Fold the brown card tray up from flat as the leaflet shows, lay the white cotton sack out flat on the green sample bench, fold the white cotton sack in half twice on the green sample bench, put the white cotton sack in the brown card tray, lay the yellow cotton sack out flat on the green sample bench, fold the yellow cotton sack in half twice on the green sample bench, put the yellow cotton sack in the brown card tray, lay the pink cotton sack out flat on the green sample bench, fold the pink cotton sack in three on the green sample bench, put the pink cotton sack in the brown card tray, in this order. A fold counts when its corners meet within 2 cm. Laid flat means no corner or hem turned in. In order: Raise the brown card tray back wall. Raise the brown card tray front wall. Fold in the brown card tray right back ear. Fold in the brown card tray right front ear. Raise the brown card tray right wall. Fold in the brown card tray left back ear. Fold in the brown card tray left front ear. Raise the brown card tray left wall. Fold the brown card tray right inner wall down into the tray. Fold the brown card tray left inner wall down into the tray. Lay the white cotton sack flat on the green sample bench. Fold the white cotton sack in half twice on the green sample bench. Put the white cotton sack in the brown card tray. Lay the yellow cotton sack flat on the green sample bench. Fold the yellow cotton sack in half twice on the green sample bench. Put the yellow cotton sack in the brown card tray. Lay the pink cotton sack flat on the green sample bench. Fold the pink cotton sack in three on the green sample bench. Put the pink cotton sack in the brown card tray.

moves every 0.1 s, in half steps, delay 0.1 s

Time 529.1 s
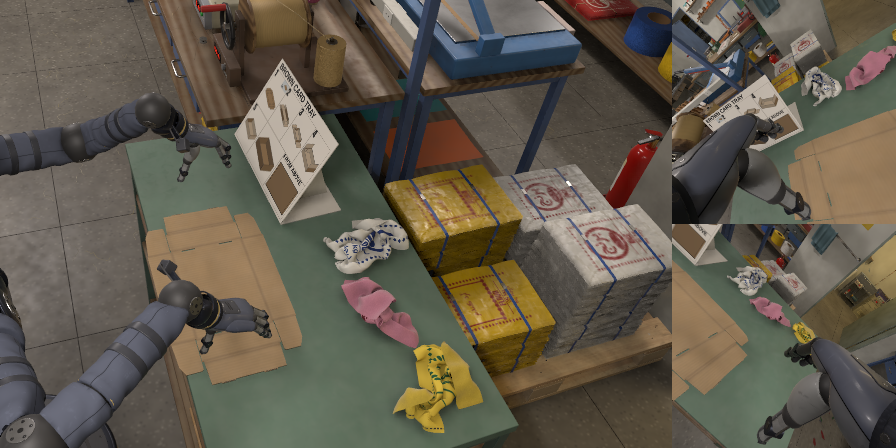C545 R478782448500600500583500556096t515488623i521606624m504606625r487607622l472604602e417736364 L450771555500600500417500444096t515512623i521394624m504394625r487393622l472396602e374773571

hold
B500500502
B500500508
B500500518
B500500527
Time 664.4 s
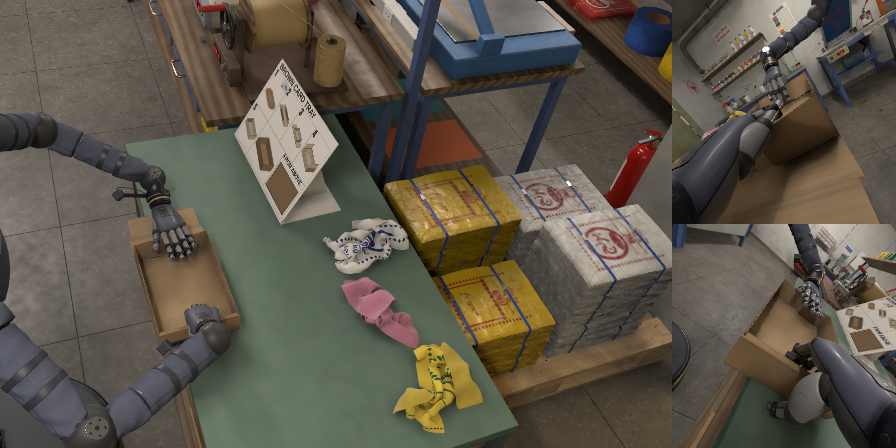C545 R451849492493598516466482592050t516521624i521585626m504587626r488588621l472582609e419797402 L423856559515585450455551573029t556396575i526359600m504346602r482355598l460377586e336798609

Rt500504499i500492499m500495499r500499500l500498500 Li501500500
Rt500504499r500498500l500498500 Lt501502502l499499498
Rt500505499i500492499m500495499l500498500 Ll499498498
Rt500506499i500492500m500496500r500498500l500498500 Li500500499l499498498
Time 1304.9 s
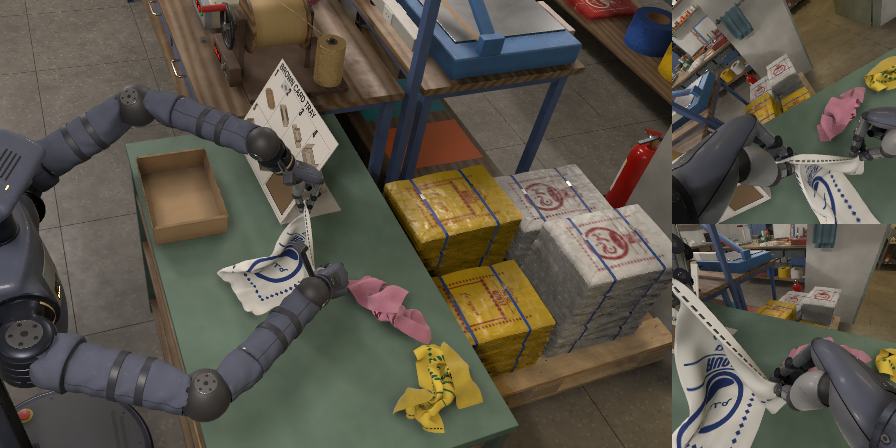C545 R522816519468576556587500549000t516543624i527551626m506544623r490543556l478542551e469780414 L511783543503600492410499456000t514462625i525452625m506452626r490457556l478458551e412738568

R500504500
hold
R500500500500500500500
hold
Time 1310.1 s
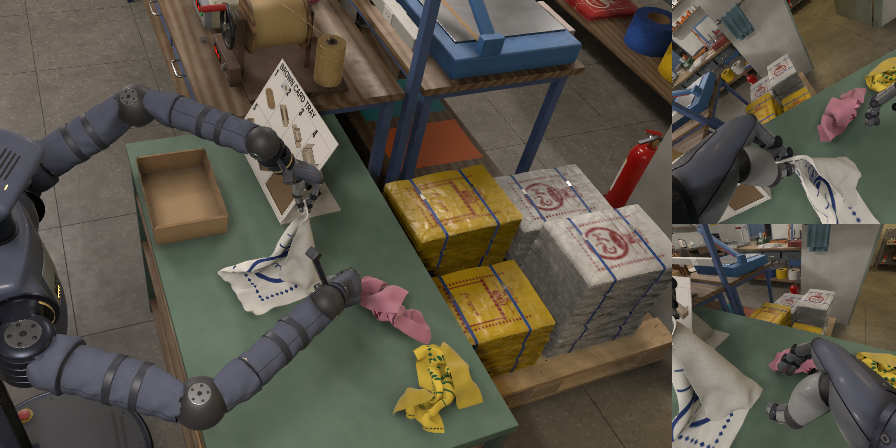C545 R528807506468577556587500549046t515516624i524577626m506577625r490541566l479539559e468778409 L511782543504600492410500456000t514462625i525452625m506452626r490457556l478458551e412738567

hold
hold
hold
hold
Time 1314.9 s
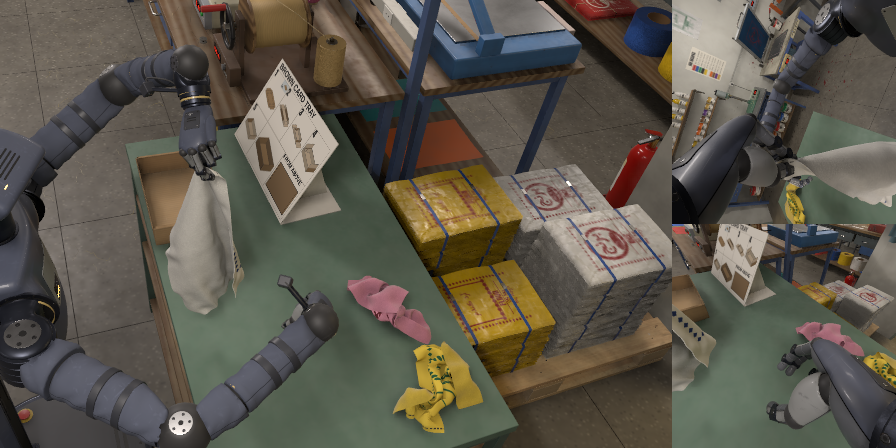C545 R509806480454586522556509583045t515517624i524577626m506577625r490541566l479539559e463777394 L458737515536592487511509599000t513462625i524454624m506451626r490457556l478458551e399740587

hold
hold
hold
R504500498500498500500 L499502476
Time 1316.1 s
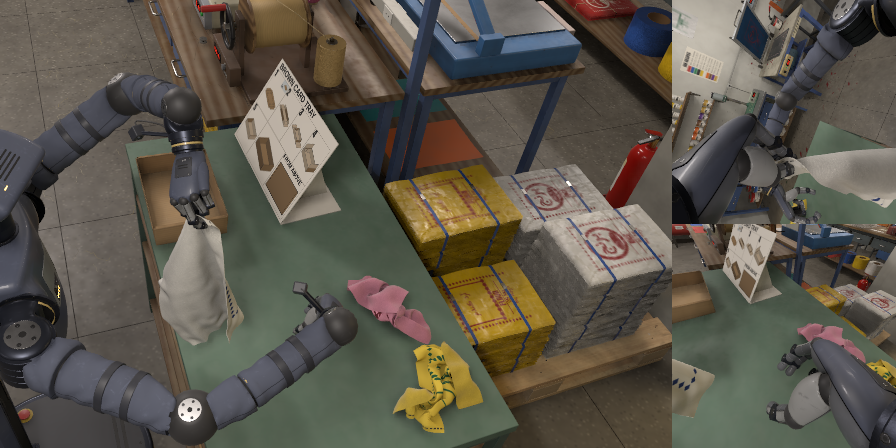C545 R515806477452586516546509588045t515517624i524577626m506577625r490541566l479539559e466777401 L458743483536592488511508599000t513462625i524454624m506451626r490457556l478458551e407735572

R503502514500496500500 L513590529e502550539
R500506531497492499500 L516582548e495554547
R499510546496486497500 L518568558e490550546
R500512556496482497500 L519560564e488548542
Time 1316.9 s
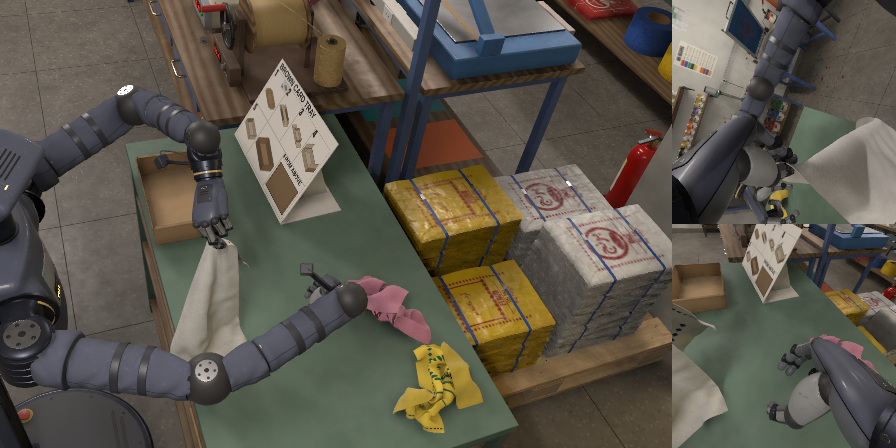C545 R515810493452587504530512595045t515517624i524577626m506577625r490541566l479539559e470776422 L466773502536592487511509599000t513462625i524454624m506451626r490457556l478458551e405754588

R486510556497486499500 L519524573e481526525
R484510557499488498500 L519522573e482524523
R486510556499488498500 L518522571e483522520
R490510546499490498500 L517518559e488514513
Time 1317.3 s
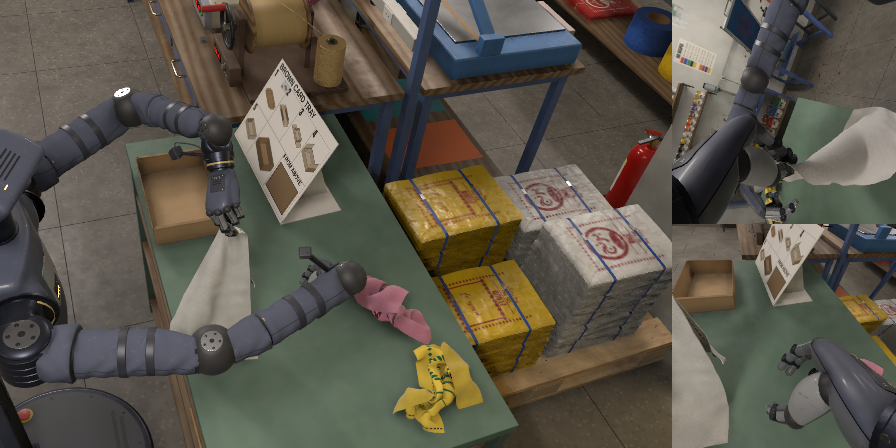C545 R513812505452588498521513597045t515517624i524577626m506577625r490541566l479539559e470775436 L470780518536592487511509599000t513462625i524454624m506451626r490457556l478458551e401761594

R492506533499494498500 L512514541
R495502516499496498500 L506506520
hold
L499498498
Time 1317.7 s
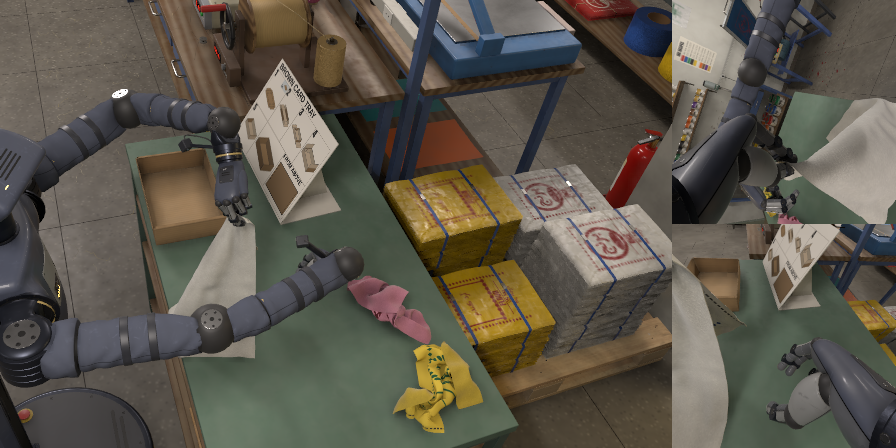C545 R511814513454588494515514598045t515517624i524577626m506577625r490541566l479539559e468775446 L473783527536592487511509599000t513462625i524454624m506451626r490457556l478458551e398764596

hold
hold
hold
hold
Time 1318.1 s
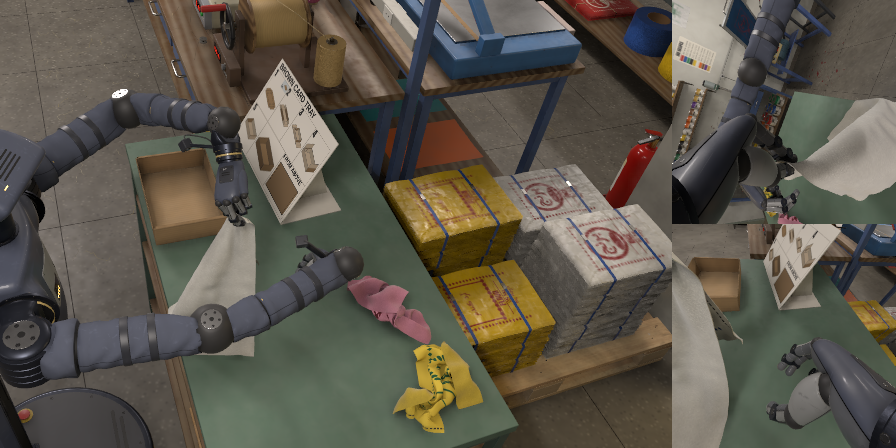C545 R511814512454588494515514598045t515517624i524577626m506577625r490541566l479539559e468775446 L473783527536592487511509599000t513462625i524454624m506451626r490457556l478458551e398764596

hold
hold
hold
hold
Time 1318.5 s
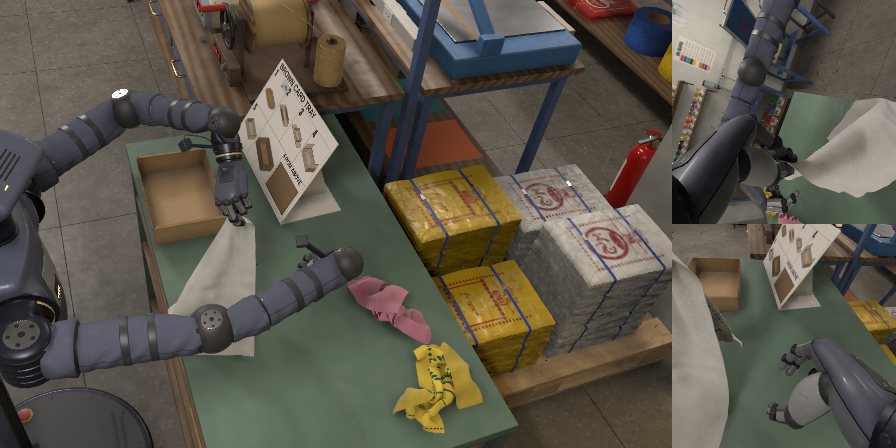C545 R511814512454588494515514598045t515517624i524577626m506577625r490541566l479539559e468775446 L473783527536592487511509599000t513462625i524454624m506451626r490457556l478458551e398764596

hold
hold
hold
R490504512507500505500t500498500i500502500m500502500
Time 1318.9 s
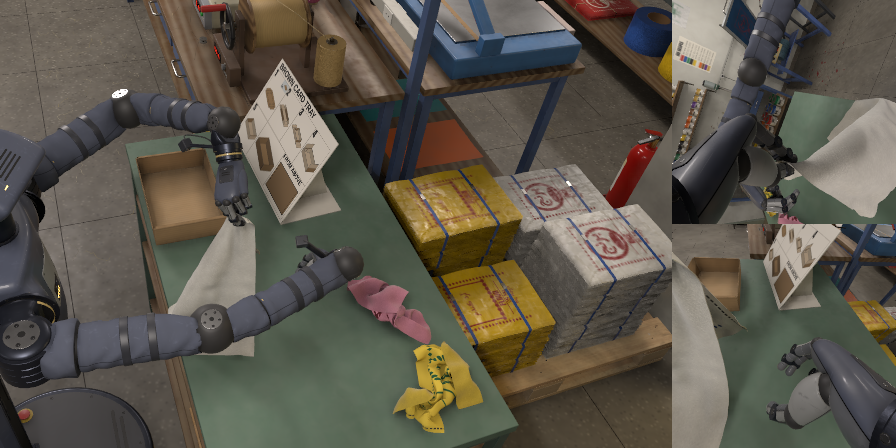C545 R511814512454588494515514598045t515517624i524577626m506577625r490541566l479539559e468775446 L473783527536592487511509599000t513462625i524454624m506451626r490457556l478458551e398764596

R479508529514498511500t500495500i500505500m500505500
R466514544520494517500
R457516556526494520500
R453518562529494521500
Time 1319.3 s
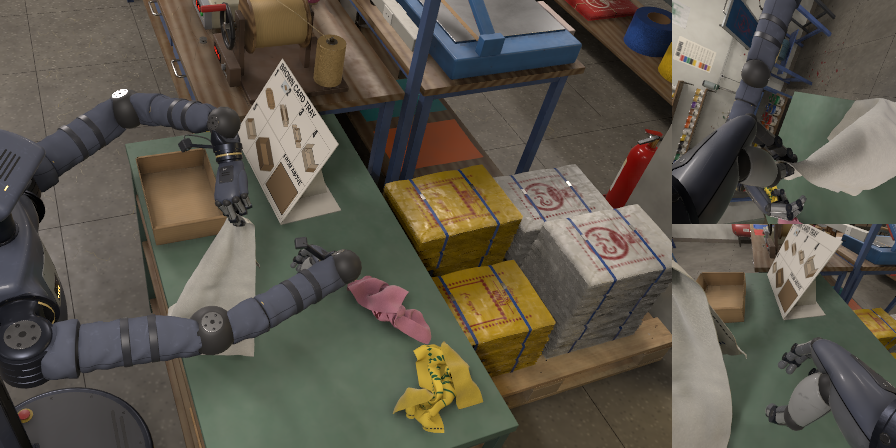C545 R508815517449586500513508599052t515514624i524580626m507580625r490541566l479539559e468778448 L473782527536592487511509599000t513462625i524454624m506451626r490457556l478458551e398764596

R455520561528494519500
R454518559524494517500
R456516554517494511500e486522525
R459516552514496506500e490518521
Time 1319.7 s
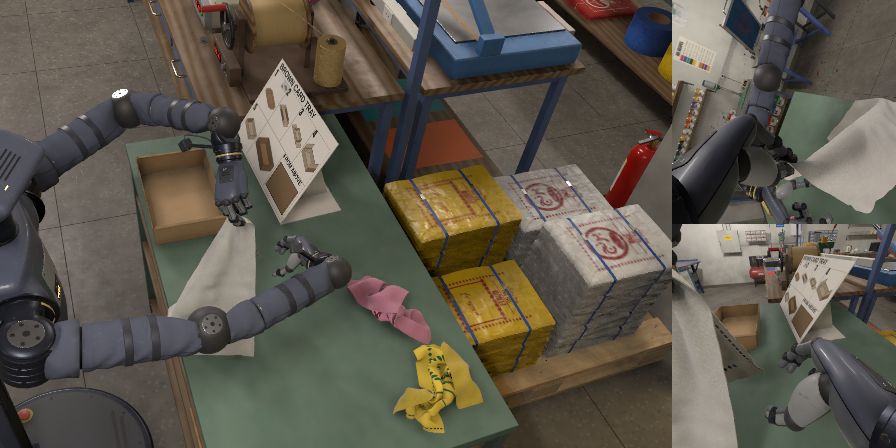C545 R496819532435575515508487599055t515512624i524582626m507582625r490541566l479539559e465787454 L473783527536592487511509599000t513462625i524454624m506451626r490457556l478458551e398764596

R461514551512496505500
R462516549512496505500
R461512547511498503500
R461512533508498503500
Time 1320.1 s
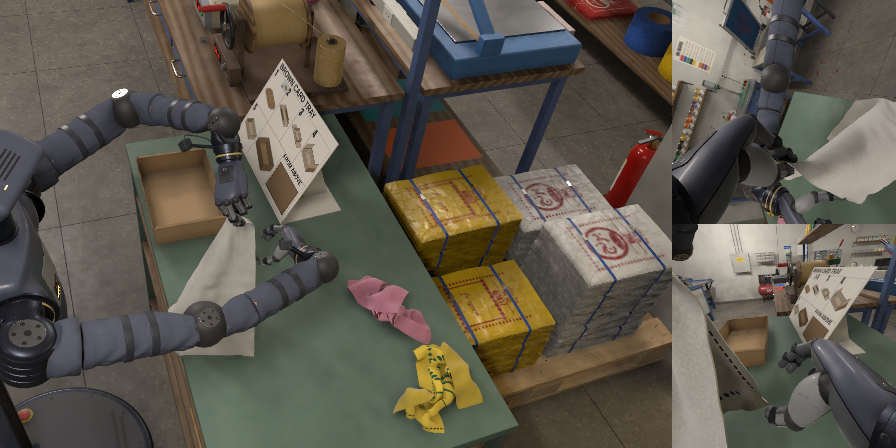C545 R488822543431570520505478597055t515512624i524582626m507582625r490541566l479539559e462791460 L473783527536592487511509599000t513462625i524454624m506451626r490457556l478458551e398764596

R465508515
R468508498
R470506490
R476504488
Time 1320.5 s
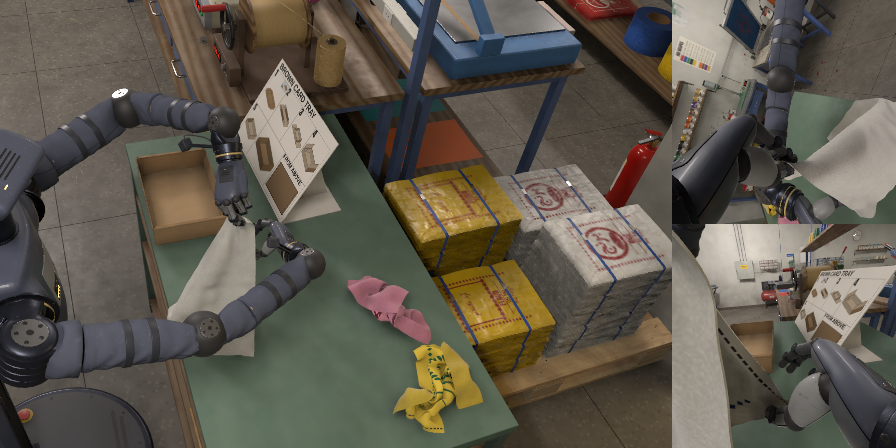C545 R480824548430569521505475597055t515512624i524582626m507582625r490541566l479539559e462796456 L473783527536592487511509599000t513462625i524454624m506451626r490457556l478458551e398764596

R483500489
R490502494
hold
hold
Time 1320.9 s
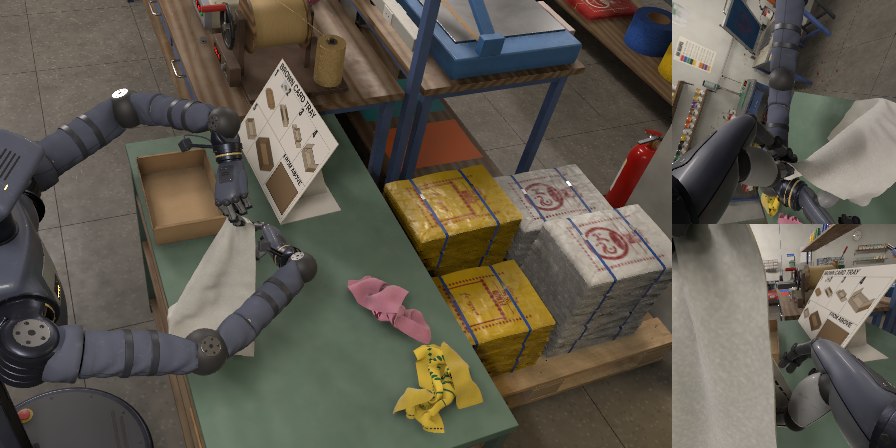C545 R476825546431569522505475597055t515512624i524582626m507582625r490541566l479539559e464800449 L473783527536592487511509599000t513462625i524454624m506451626r490457556l478458551e398764596

R500498500
hold
hold
hold
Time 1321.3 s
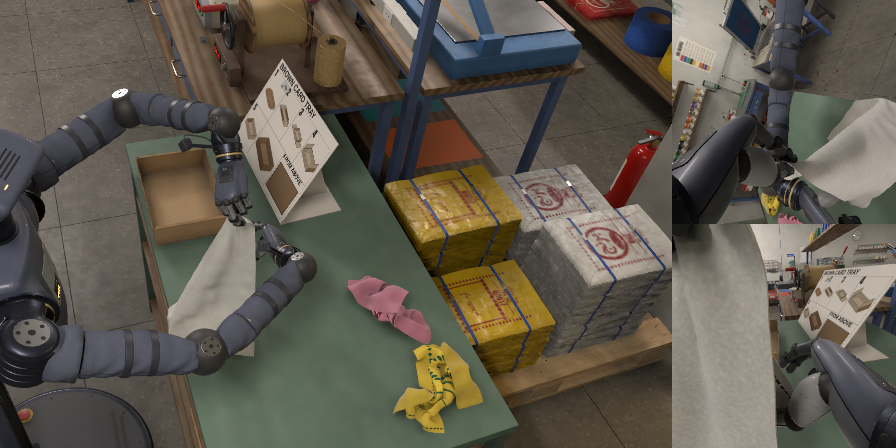C545 R476825546430569522505475597055t515512624i524582626m507582625r490541566l479539559e464800449 L473783527536592487511509599000t513462625i524454624m506451626r490457556l478458551e398764596

R500498500
Re501494497
hold
hold
hold
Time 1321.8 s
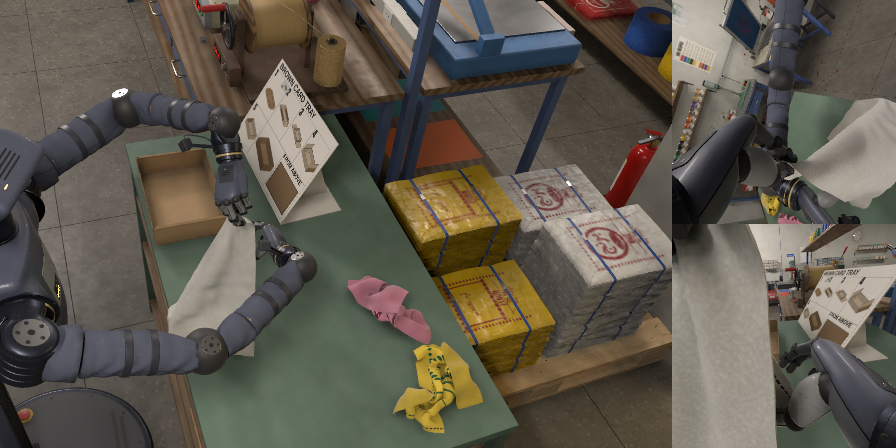C545 R476825546430569522505474597055t515512624i524582626m507582625r490541566l479539559e464799449 L473782527536592487511509599000t513462625i524454624m506451626r490457556l478458551e398763596

hold
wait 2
R498498496t500504500i500498500m500497500
R499498494t500506500i500495500m500495500
R501498493t500506500m500495500
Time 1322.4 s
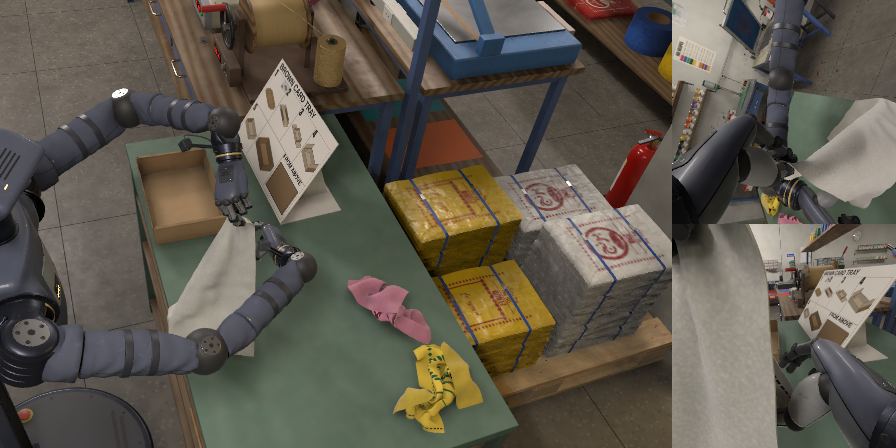C545 R476825546430569522505475597054t515512624i524581626m507581625r490541566l479539559e464799449 L473783527536592487511509599000t513462625i524454624m506451626r490457556l478458551e398764596

R500496491t500505500i500495500m500495500
R501496488t500504500i500495500m500495500
R501496488t500503500i500494500m500495500
R499496489t500504500i500494500m500495500
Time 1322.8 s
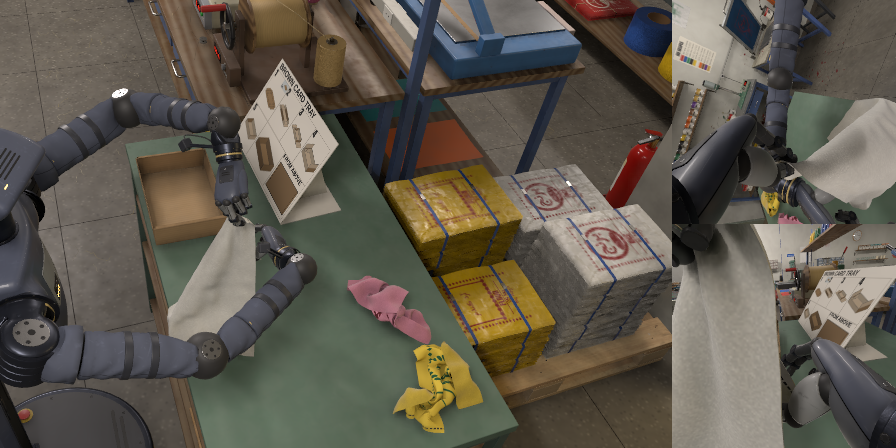C545 R476824544430569522505475597041t515519624i524575626m506574625r490541566l479539559e464799446 L473783527536592487511509599000t513462625i524454624m506451626r490457556l478458551e398764596

R500496491t500504500i500494500m500495500
R500496491t500504500i500494500m500495500
R501496493t500504500i500494500m500495500
Rt500504500i500494500m500495500
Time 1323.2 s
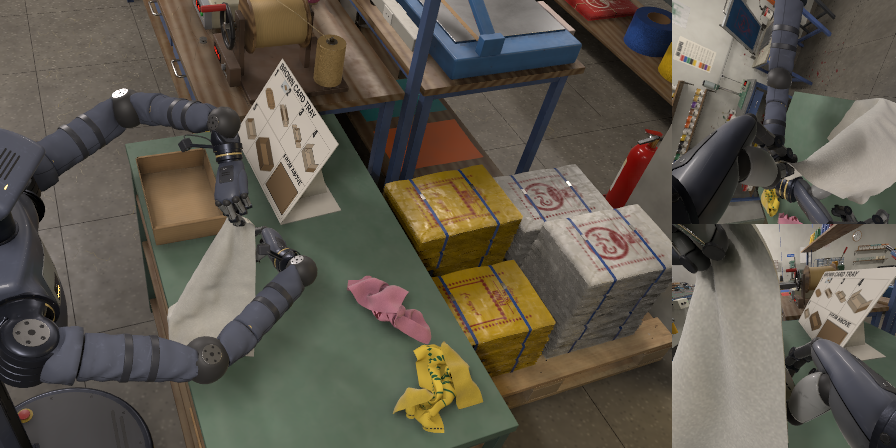C545 R476823542430569522505475597029t515523624i524567626m506568625r490541566l479539559e465799444 L473783527536592487511509599000t513462625i524454624m506451626r490457556l478458551e398764596

Rt500504500i500494500m500495500
Rt500505500i500494500m500495500
Rt500505500i500494500m500494500
Rt500505500i500494500m500494500
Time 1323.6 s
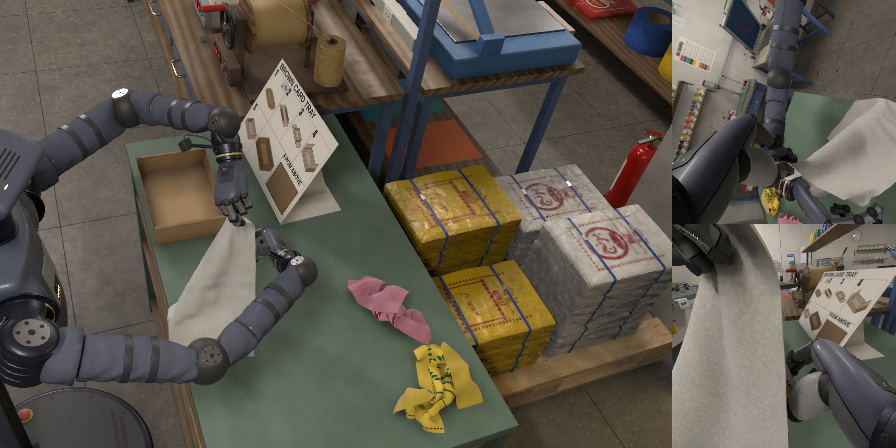C545 R476823541430569522505475597018t515528624i524560626m506562626r490541566l479539559e465799444 L473783527536592487511509599000t513462625i524454624m506451626r490457556l478458551e398764596

Rt500505500i500494500m500494500
Rt499505500i500493500m500494500
Rt499505500i500493499m500494500
Rt500505500i500494499m500494500
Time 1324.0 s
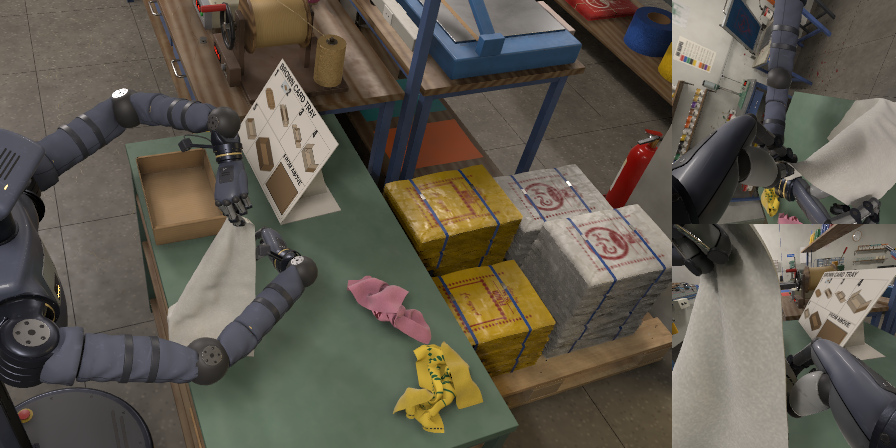C545 R476823541430569522505475597004t515534625i524553626m506554626r490541566l479539559e465799444 L473783527536592487511509599000t513462625i524454624m506451626r490457556l478458551e398764596

Rt500505500m500494500
Rt500507499m500495499
Rt501507498i499497499
Rt502516494i498493497m499492495r500500498l500500499
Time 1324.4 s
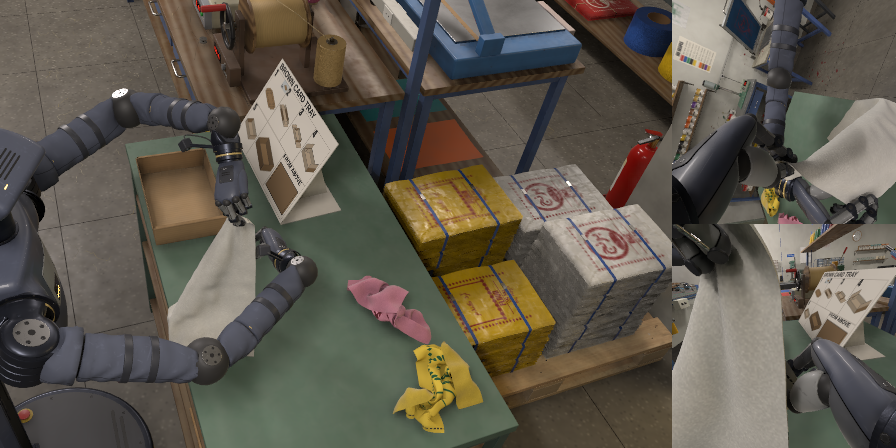C545 R476823541430569522505475597000t515536626i524548625m507550627r490541566l479539559e465799444 L473783527536592487511509599000t513462625i524454624m506451626r490457556l478458551e398764596

Rt502524491i496490496m498488493r500500497l500500497
Rt503527489i495488495m497487492
Rr500500497l501500498
Rr500500497l501501498
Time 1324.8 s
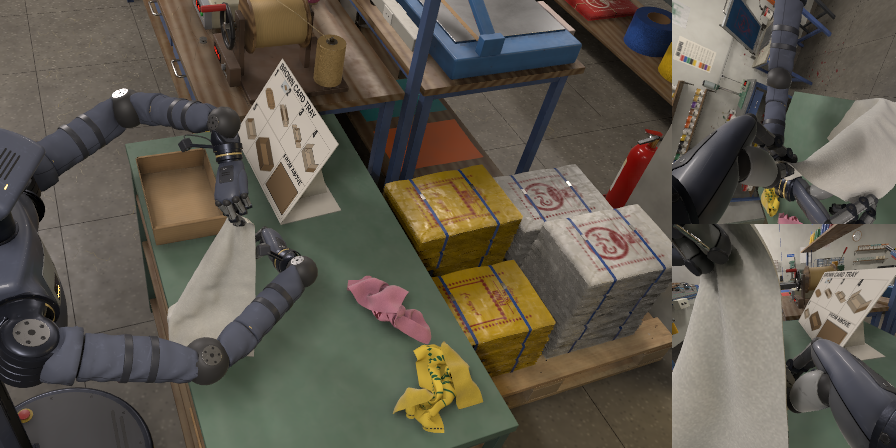C545 R476823541430569522505475597000t515538625i524548625m506548626r490541563l479540557e465799444 L473783527536592487511509599000t513462625i524454624m506451626r490457556l478458551e398764596

Rl501501498
Rr500500497l500500498
Rl500500498
Rr500501497l500500498
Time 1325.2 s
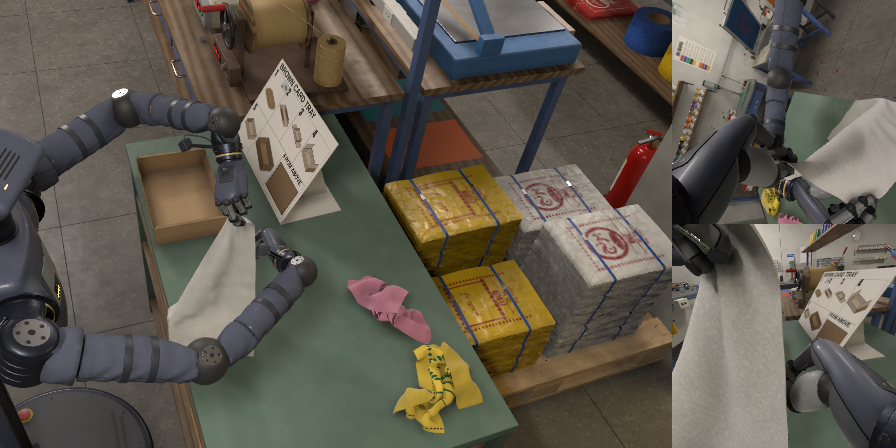C545 R476823541430569522505475597000t516538625i524548625m508547625r491540560l479540554e465799444 L473783527536592487511509599000t513462625i524454624m506451626r490457556l478458551e398764596

Rl500501498
Rr499501498
Rr499501498
Rl500501499
Rr500501499
Rr500501499
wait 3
Rt502524490i497490495m497490494
Rt501511496i500501500m499502498r500499502l501499502
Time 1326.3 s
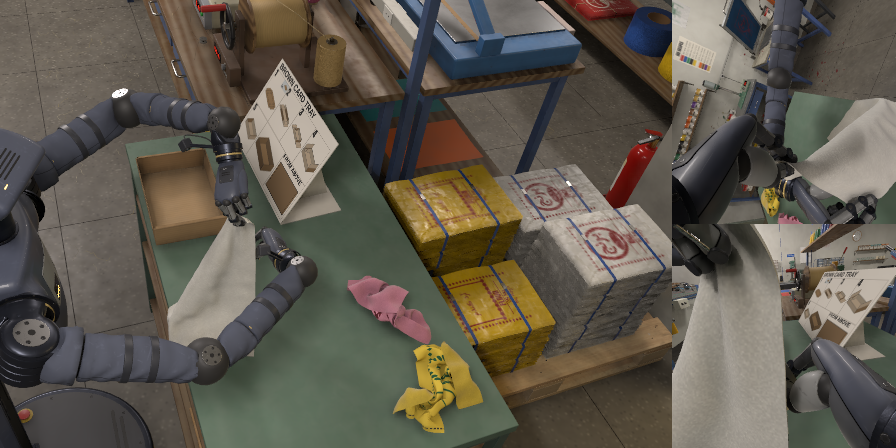C545 R476823541430569522505475597000t516538625i524548625m508547625r490543556l478542551e465799444 L473783527536592487511509599000t513462625i524454624m506451626r490457556l478458551e398764596

Rt500490499i502517501m500518500r500498506l501498505
Rt499479500i500524501m500528501r500498509l501497506
Rt499475500i498526499m499526500l500499506
Rt499485500i499515499m499514499r500500504l500499504
